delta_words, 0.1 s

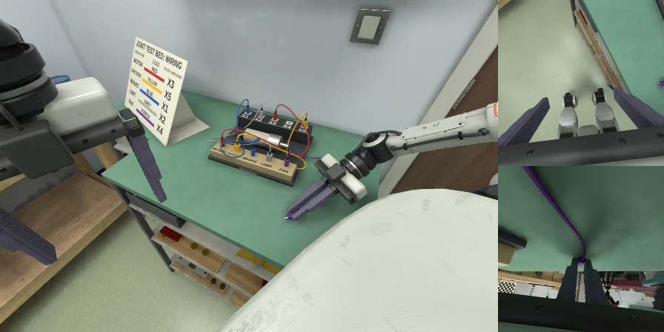R 120 472 317, -75 57 -33, 40 0 -92, 13. L -188 246 156, 0 100 0, 76 0 65, 128. Base. Head -40 44. Camera 491, 0 69 72, 100 0 0

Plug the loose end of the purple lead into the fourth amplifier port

R up 11 away 2 tipaway 0 close 13 L right 0 B500500500
